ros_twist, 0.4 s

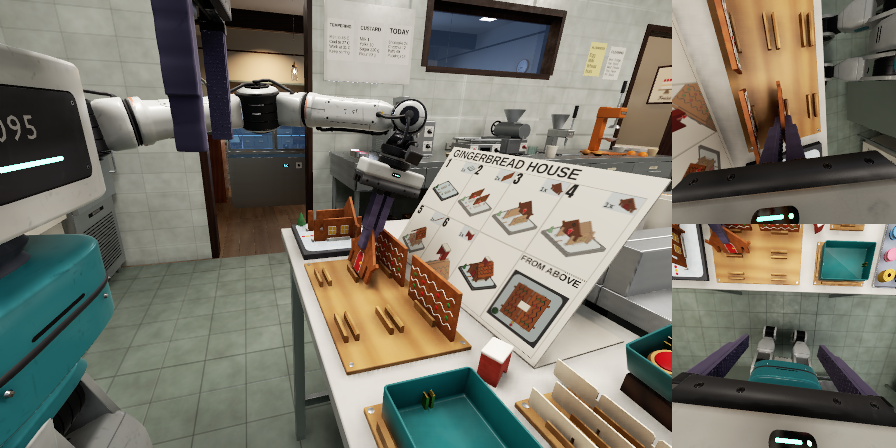R 303 36 1173, 0 0 -100, 0 -100 0, 128. L 543 255 942, -28 -3 -96, -95 -11 28, 6. Camera 382 -320 1193, 15 93 -33, 99 -16 2

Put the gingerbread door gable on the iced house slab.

right_twist: {linear: {x: 0.000, y: 0.000, z: 0.000}, angular: {x: 0.00, y: 0.00, z: 0.00}}
right_gripper: {position: 0.128}
left_twist: {linear: {x: -0.008, y: -0.001, z: 0.035}, angular: {x: 0.03, y: -0.15, z: 0.00}}
left_gripper: {position: 0.005}
